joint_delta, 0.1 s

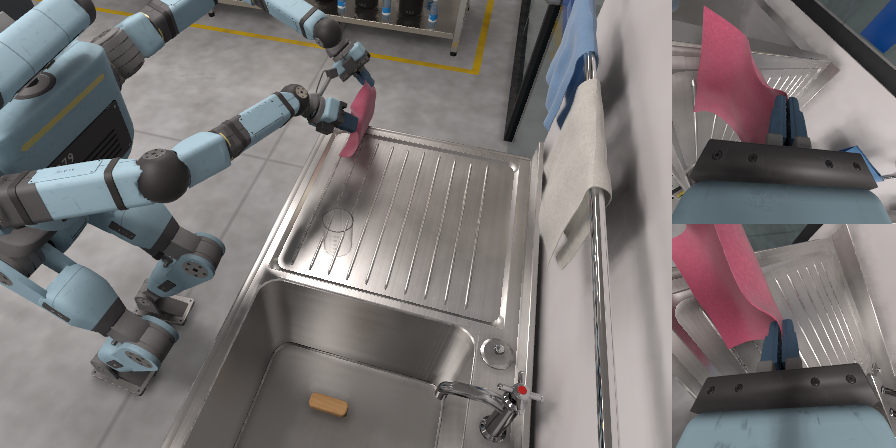R joints 97 -21 -103 56 -129 49 19, 686 327 1025, 74 40 -54, 67 -33 66, 2. L joints 118 70 -122 99 77 -40 -36, 686 505 1036, 72 -9 -69, 67 33 66, 2. Torso joints 217. Camera 944 -663 1831, -19 62 -76, 96 29 0

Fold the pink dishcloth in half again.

R483491494459507476470498 L477479501473498523493498
